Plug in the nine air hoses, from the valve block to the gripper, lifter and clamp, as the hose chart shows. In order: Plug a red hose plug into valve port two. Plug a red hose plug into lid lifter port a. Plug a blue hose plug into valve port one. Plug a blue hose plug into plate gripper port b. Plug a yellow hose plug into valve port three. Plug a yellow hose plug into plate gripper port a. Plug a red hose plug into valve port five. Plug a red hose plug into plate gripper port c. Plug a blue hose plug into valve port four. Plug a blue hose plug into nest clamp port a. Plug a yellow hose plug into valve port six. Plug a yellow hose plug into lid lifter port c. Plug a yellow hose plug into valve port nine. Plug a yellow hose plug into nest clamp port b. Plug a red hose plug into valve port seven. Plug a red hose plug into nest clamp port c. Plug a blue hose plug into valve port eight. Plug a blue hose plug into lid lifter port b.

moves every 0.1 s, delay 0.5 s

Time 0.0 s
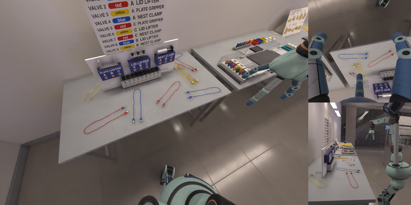C557 R602578310500600501405500533142t500418647i571541647m429541647e560509233 E519557

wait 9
R498501500t500501500i499500500m501500500
R491504502498498500500t500512500i490494500m510494500
R482507504496495500500
R472511506495492500500t500510499i491495499m509495499
R463514507493490500500t500507499i491495499m509495499
R455517507491488499500t500506500i490495500m510495500
R449519508491486498500t500506500i490494500m510494500
R446521508491485497500t500506500i489494500m511494500
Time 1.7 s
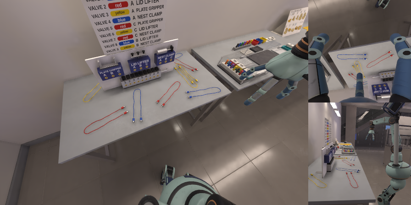C557 R599579311500600499405500531134t500425647i565537647m435537647e560509234 E519557

R445521508491485496500t500507500i490494500m510494500
R445521508491484496500t500508500i490494500m510494500
R446520508492484495500t500508500i490494496m510494496
R446520507494485494500t500509500i490494492m510494492
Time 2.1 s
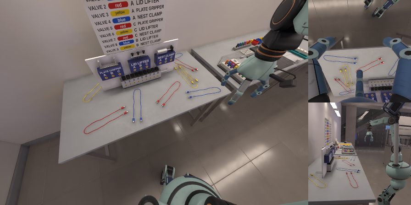C557 R582585313503599487401505514109t500435647i553531647m447531647e559510237 E519557

R445521507495485494500t500509500i488493487m512493487
R445521508496486494500t500510498i489494490m511494490
R445521508497486493500t500512493i490494494m510494494
R446520507498487493500t500512490i491495498m509495498
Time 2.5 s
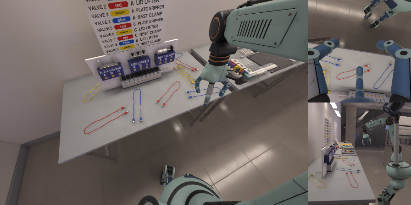C557 R558595316514596476401512490085t500444646i541524647m459524647e555513246 E519557

R446521506499488493500t500512489i495497499m505497499
R445521506501488493500t500510492i495497499m505497499
R446521507503489493500t500508496i496498500m504498500
R446521507504490494500t500506499i497498500m503498500
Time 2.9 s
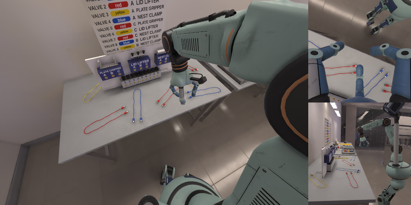C557 R534603320530592474408521467055t500456645i527516634m473516634e545518257 E519557

R446521506505490494500t500505500
R446521506506491495500t500505500
R446521506507492496500t500503499i499499499m501499499
R446521506508493496500t500504498i495497497m505497497
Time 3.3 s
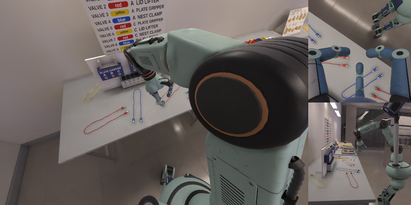C557 R511612323546587480419531450034t500471633i520511633m480511633e529527266 E519557

R447521507509494497500t500501499i498499499m502499499
R447521507511494499500t500503499i496498498m504498498
R446521506512495500500t500501502i503502502m497502502
R446520506512497501500t500500501
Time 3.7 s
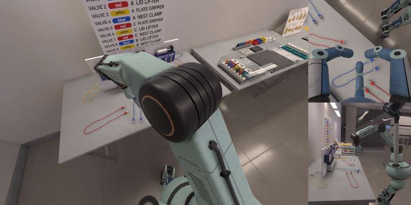C557 R487621326555583494430542442026t500477633i517510633m483510633e511538271 E519557

R448520507513498503500
R454521508513498504500
R462522507512499505500
R475523507509499505500
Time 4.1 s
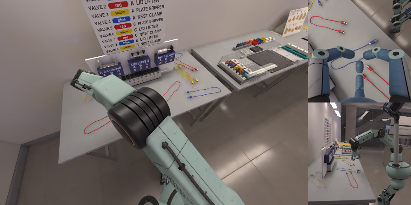C557 R463630329559580510437553443019t500480631i514508631m486508631e494554271 E519557

R487523507507499504500
R495519507505500503500
R499514505
R500508502
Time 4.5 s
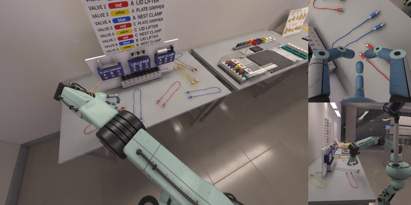C557 R442640332556579526437560451024t500480632i517510633m483510633e479575268 E519557

hold
hold
hold
R502501498
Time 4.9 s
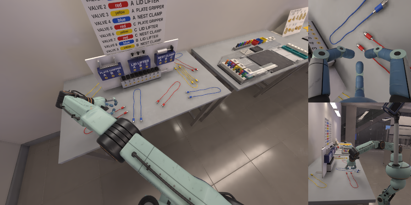C557 R436648334552579533434562457025t500480632i517510633m483510633e475585266 E519557

R504502495500499500500
R505504491
R506506488500499499500
R505507489
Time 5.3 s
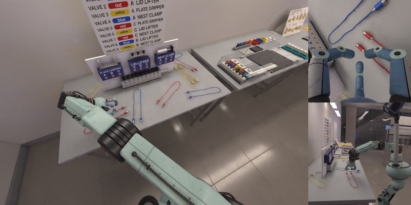C557 R436650334552579533434562457025t500480632i517510633m483510633e476586267 E519557

R504506491500500501500
R504505492
R503503494500500501500
hold
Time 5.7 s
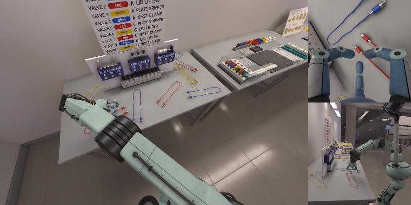C557 R438651332552579534435562456025t500480632i517510633m483510633e476580266 E519557

hold
hold
R506509504
R512518507
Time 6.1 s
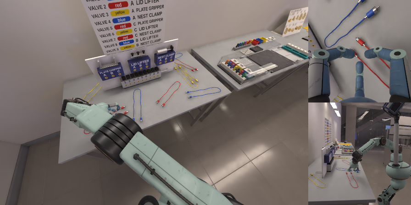C557 R440654328551579534435562456025t500480632i517510633m483510633e477574265 E519557

R515522509
R513521508500501500500
R510518506
R506513504
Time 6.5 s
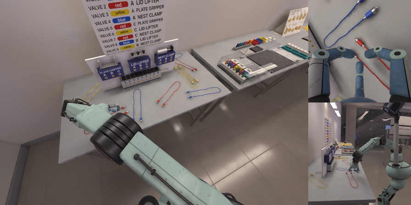C557 R440654327551579535434561456025t500480632i517510633m483510633e478573265 E519557

R502508502
R501505501
hold
R500501500
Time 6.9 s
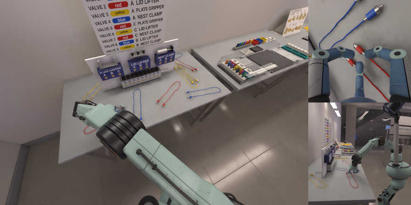C557 R446664331551579534434562457025t500480632i517510633m483510633e479575268 E519557

hold
hold
hold
R500502500
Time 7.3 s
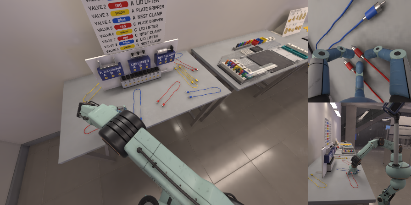C557 R447667332551579534434562457025t500480632i517510633m483510633e480577269 E519557

R500505500
R500505500
R500504500
hold
R501503500i500501500
hold
